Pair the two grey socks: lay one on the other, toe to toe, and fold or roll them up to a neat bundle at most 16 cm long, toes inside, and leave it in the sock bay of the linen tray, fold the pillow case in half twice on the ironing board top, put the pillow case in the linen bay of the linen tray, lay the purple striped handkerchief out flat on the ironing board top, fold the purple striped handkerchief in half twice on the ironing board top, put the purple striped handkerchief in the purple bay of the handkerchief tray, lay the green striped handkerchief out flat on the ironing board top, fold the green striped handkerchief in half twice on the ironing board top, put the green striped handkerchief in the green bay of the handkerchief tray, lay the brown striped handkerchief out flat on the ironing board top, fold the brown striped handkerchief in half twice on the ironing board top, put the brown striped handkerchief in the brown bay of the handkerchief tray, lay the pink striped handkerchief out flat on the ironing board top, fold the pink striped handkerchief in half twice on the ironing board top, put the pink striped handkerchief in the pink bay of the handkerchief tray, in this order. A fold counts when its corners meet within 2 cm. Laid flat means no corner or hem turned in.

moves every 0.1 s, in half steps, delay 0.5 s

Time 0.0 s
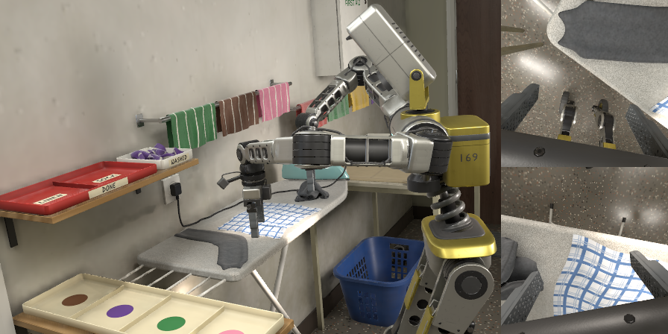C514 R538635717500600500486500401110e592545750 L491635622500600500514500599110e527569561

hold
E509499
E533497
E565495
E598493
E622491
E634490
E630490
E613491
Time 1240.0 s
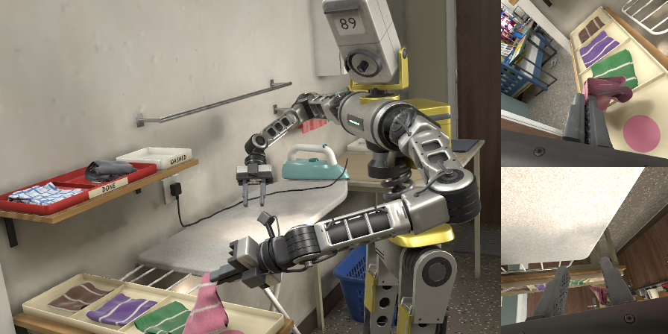C514 R489631666489571430599500484040e545572752 L467622517416540537553573543003e584584499

L508526494502502490500
L516528494497504487500
L525528495490506485500
L526522497489510486500
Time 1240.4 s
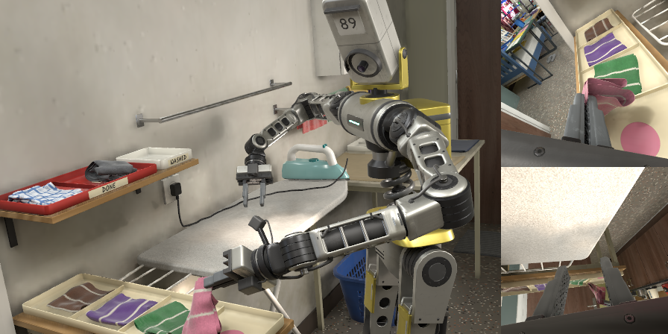C514 R489631666489571430599500484040e545572752 L465624515416539537554564555003e581586500

L523520499489512486500e497486497
L516514497490510490500
L510510500492508494500
hold
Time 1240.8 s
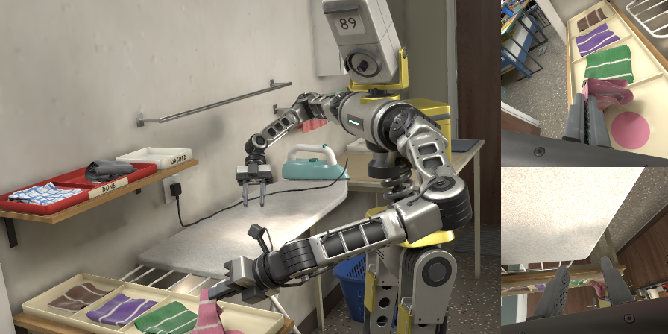C514 R488631666489571430599500484040e545572752 L468630513421548538561560552003e581585500

hold
hold
hold
hold
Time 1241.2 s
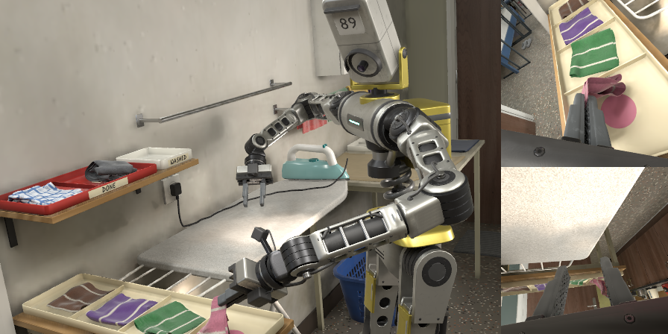C514 R489631666489571430599500484040e545572752 L472633513428557540569558543003e581583499

L500498503
hold
hold
hold
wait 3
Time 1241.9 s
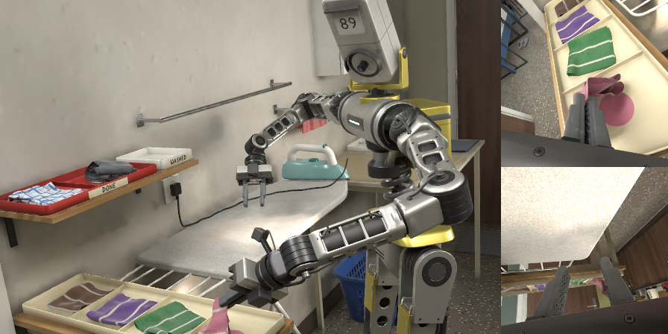C514 R489631666489571430599500484040e545572752 L472633514428557540570558542003e581583499

hold
L501504502502500499500
L504508505500500497500
L508510506501500494500
L511510507499500493500
L512510508499500493500
L510510510498502494500
L509510511496504495500
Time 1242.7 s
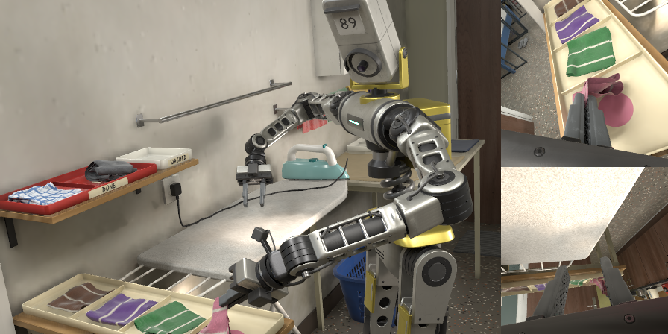C514 R489631666489571430599500484040e545572752 L472634514429558540570557542003e581583499

L510512510495504497500
L512512508493506498500
L512512505490508498500
L509512505490508498500
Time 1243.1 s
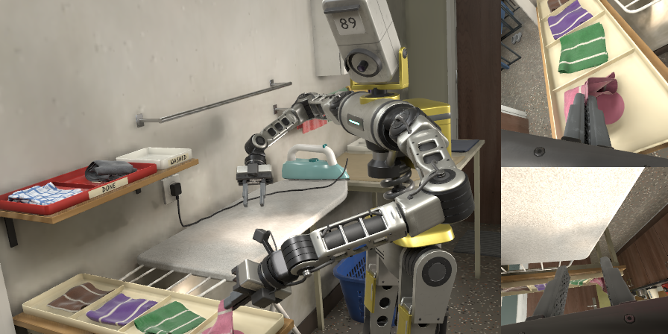C514 R489631666489571430599500484040e545572752 L475636516432561540573554542003e581583499

L508510506490506498500
L507508505493506498500
L506506501494504499500
L503502500497502500500
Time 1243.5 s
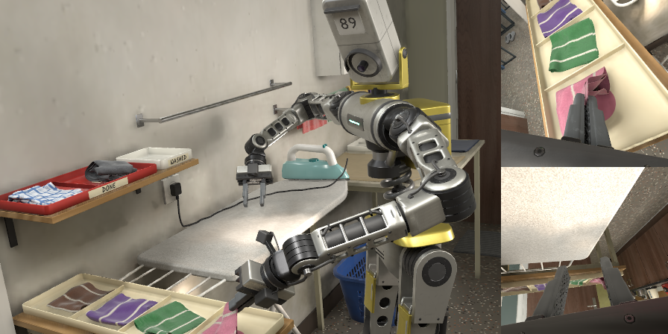C514 R489631666489571430599500484040e545572752 L477639518435565539576555535003e582582499

hold
hold
hold
L504502499497502500500
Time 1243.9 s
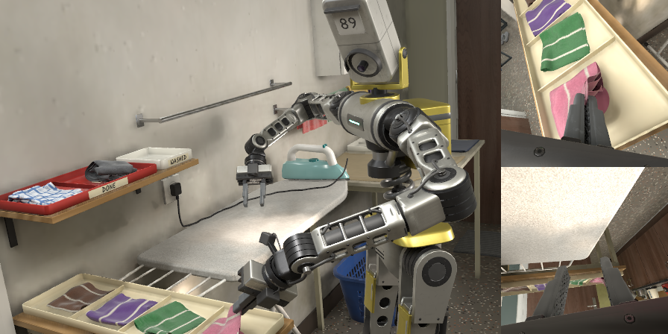C514 R489631666489571430599500484040e545572752 L479641519437568538578556529003e582582499

L508504501494506499500
L513508503493508498500
L514508501492508499500
L515508503490510500500
L515508503490510500500
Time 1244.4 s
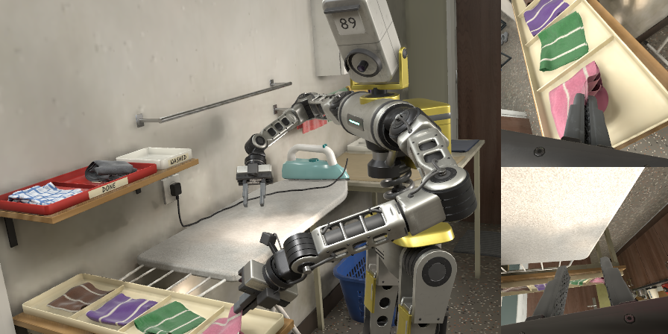C514 R489631666489571430599500484040e545572752 L479641519437568538578556527003e582582499

L513510503491510502500
L510510502491510502500
L510508502491508502500
L510506502490508503500
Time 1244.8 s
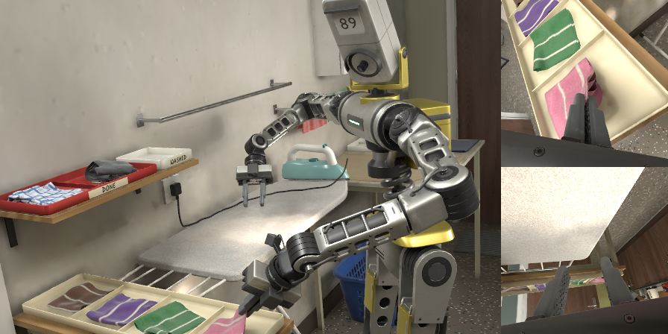C514 R489631666489571430599500484040e545572752 L482642519440571537580558519003e584581498

L511508504491510505500
L511510504493510504500
L509510505493510504500
L507508505490508503500
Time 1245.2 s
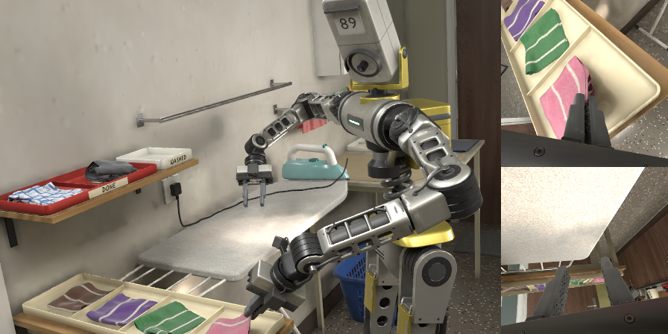C514 R488631666489571430599500484040e545572752 L485644520442572537580560509003e585581498

L505506503493506504500
L504504502496506501500
hold
L500500500498500501500
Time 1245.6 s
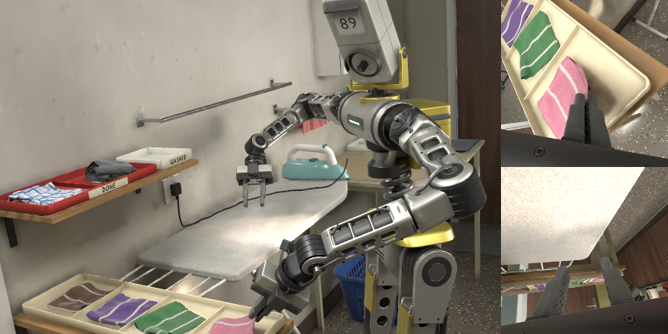C514 R489631666489571430599500484040e545572752 L487646521442573536578563499003e586580498

hold
hold
hold
L501502502498502501500
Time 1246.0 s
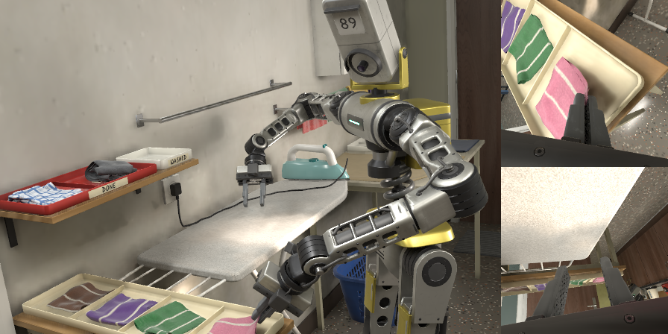C514 R489631666489571430599500484040e545572752 L488647521442574535577563494003e586580498

L503504503
L503508503498502504500
L504508505497502505500
L504508505495502504500
L505508506495504504500
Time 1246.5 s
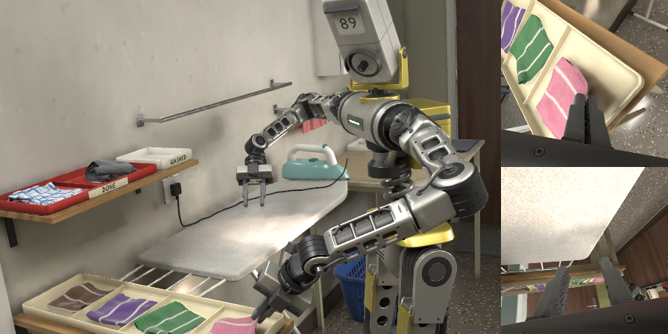C514 R489631666489571430599500484040e545572752 L488647521442573535577564494003e587580498

L504508507
L502510506497502503500
L502508506495502504500
L502508506497502503500
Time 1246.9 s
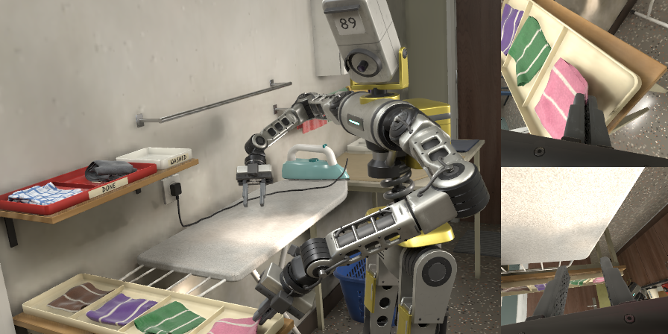C514 R489631666489571430599500484040e545572752 L488649522440572534575566491003e587580498

L503508503497502500500
L501506502497502500500
hold
hold
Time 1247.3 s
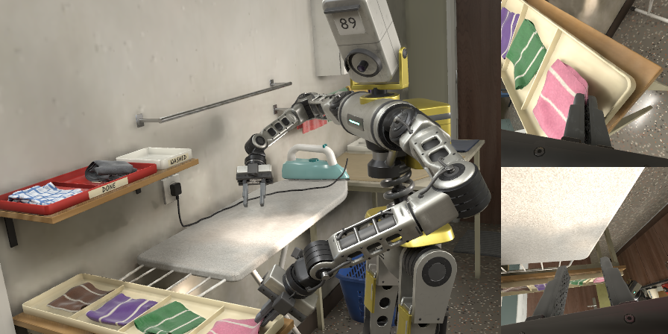C514 R489631666489571430599500484040e545572752 L489651523439572533573568488003e588580498

hold
L498500501500500500514
L496496501500500500513
L494494502
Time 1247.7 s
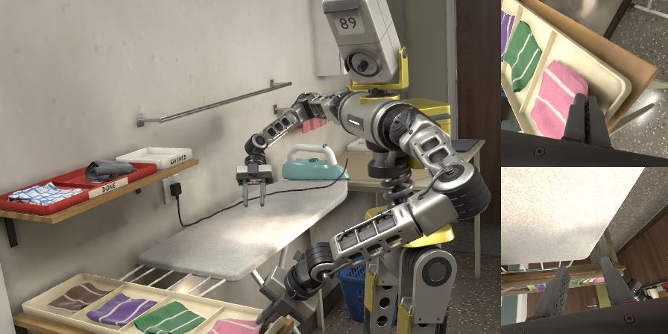C514 R489631666489571430599500484040e545572752 L490652524439572533572568485003e587581498

L493494501
L494496499
hold
L500498500
L500498500500500500504
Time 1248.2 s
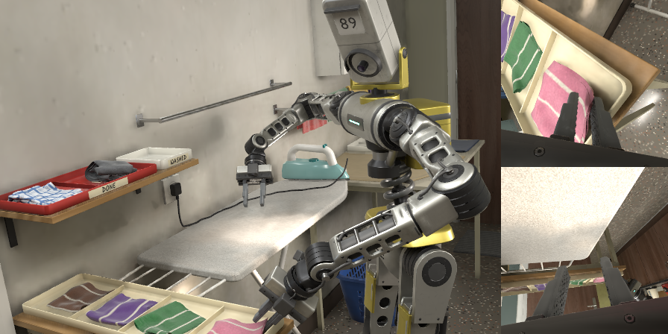C514 R489631666489571430599500484040e545572752 L489652524439572533572568485016e587581498

hold
L500500500500500500497
hold
hold
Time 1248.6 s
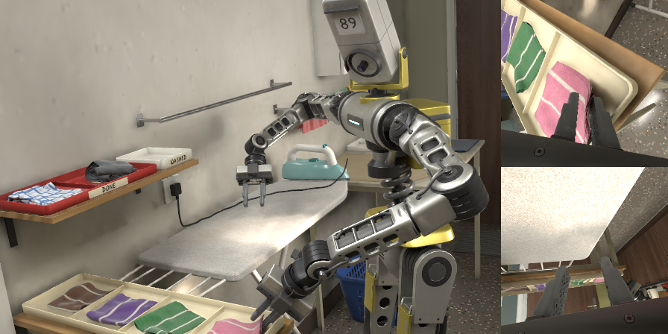C514 R489631666489571430599500484040e545572752 L488651524439572533572568485016e587581498

hold
hold
L502500506
L507498512
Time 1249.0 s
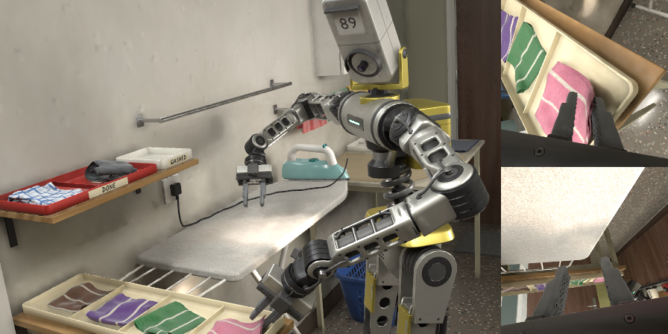C514 R489631666489571430599500484040e545572752 L488651524439572533572568485017e587581498

L509494514
L507492515
L507486515
L510482512500500500503
L512474511
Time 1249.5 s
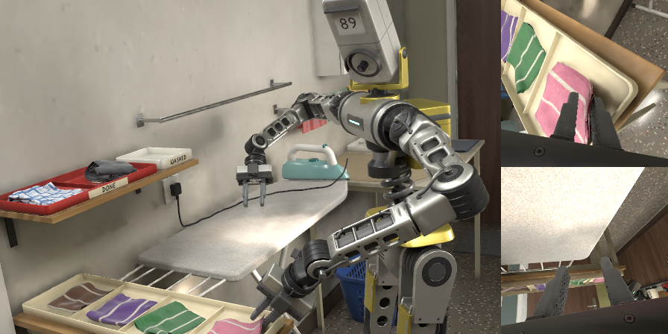C514 R489631666489571430599500484040e545572752 L489651525439572533572568485017e587581498

L515466509501500502506
L523460502501498507500
L531454493500494513507
L535454486500494513500
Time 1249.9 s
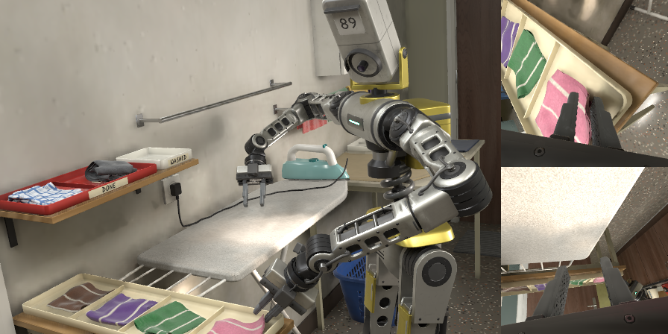C514 R488631666489571430599500484040e545572752 L490648528439572533572568485018e589578498

L536460484499494511507
L527468483498494510500
L518478488
L508490494500500503500
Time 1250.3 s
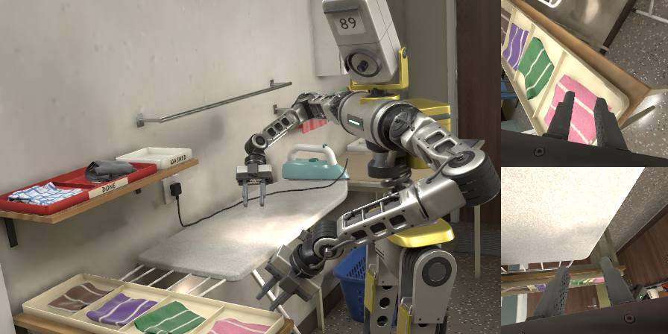C514 R488631666489571430599500484040e545572752 L495640529436570532570571486033e596571497

L502496499
hold
L500500500
hold
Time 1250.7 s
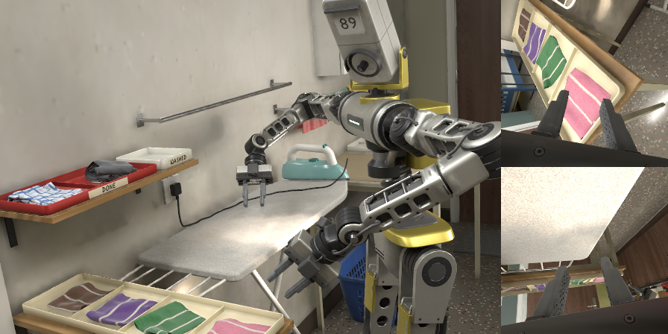C514 R489631666489571430599500484040e545572752 L502632525429565528564576489040e603561499

R500498500500500500506 L500498500500500500506
R504492502 L503488503
R511486504500500500511 L504474505498500501511
R516482507 L507462505500500503500
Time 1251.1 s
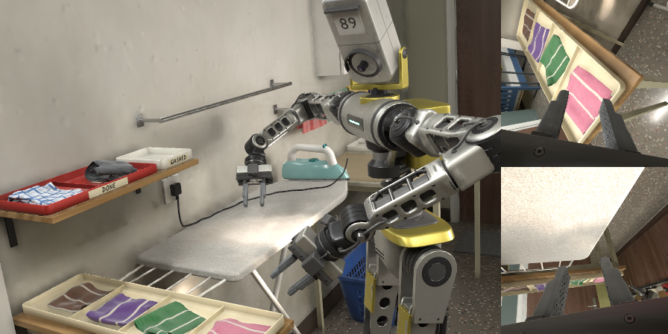C514 R489631666489571430599500484040e545572752 L502631525428564528564576488040e604561499

R519478508500500500512 L508456504501502504512
R519476508 L509452505501502504500e529488510
R516478507500500500511 L508450506499502506511
R515478509 L508452506
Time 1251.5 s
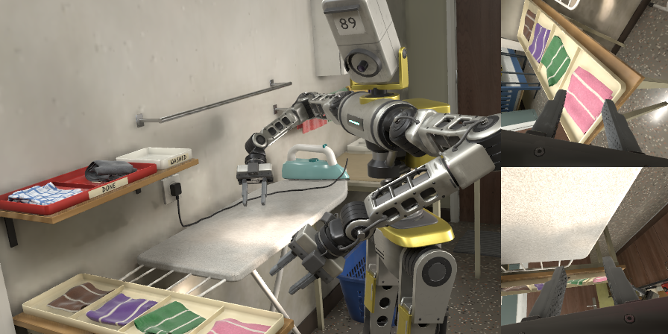C514 R490630666489571430599500484057e546571752 L503628525428564528563576488057e605559499

R516480507500500500505 L509454508500502503505
R514484507 L508462506501502504500
R509488505 L505474503
hold
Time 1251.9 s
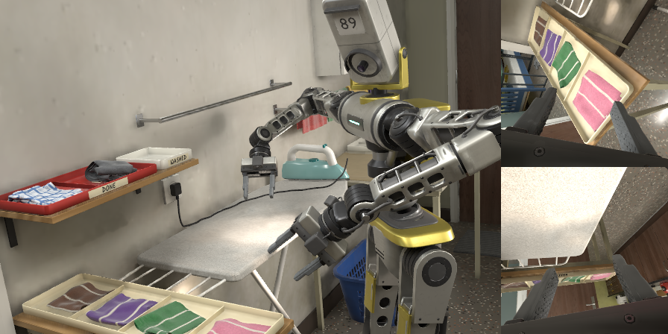C514 R494625668489571430599500484080e551567754 L505618526426561528560579488080e611556502

L498496501
hold
L500500500
hold
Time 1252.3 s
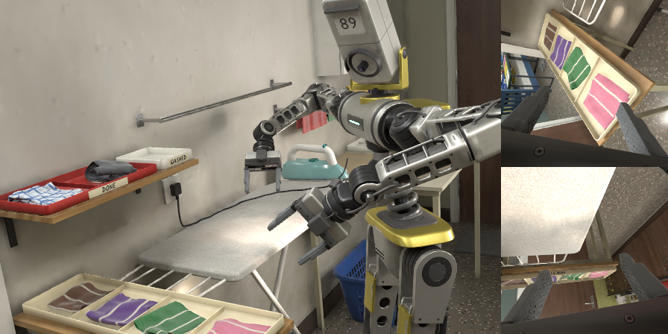C514 R497621670488571431599500484085e555564754 L507609528425559529558580487085e615553504

hold
hold
hold
hold
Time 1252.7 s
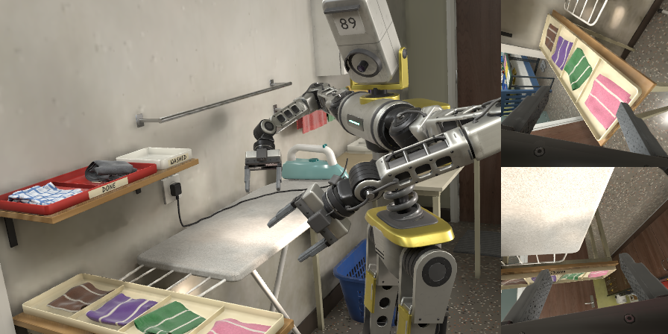C514 R497621670489571431599500484085e555564754 L506609528425559529559580487085e615553504

hold
hold
hold
hold
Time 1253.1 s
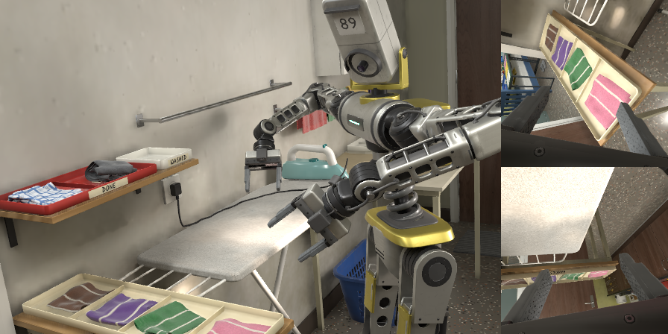C514 R497621670489571431599500484085e555564754 L506609528425559529558580487085e615553504

hold
hold
hold
hold
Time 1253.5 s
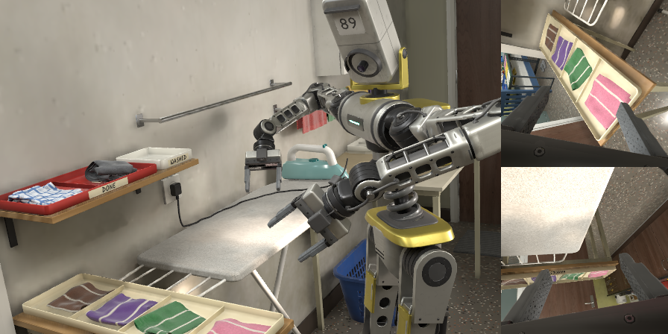C514 R497621670489571431599500484085e555564754 L506609528425559529558580487085e615553504

done
